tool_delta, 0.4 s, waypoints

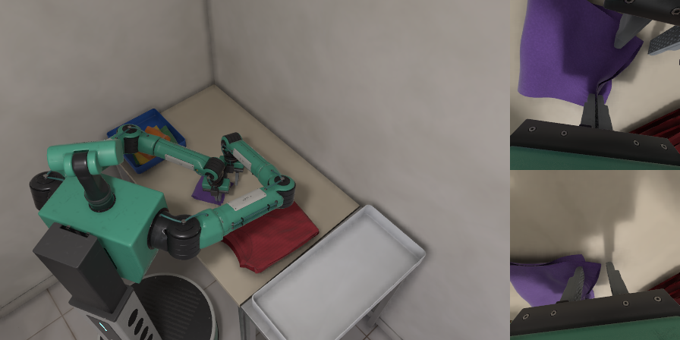R -110 1523 1120, -5 95 -29, 99 1 -14, 38. L -163 1521 1030, 1 100 0, 99 -1 -14, 2. Base. Camera 1543, 0 79 61, 100 0 0

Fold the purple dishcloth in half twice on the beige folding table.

R500500505 L500500500500500500499 B500500500
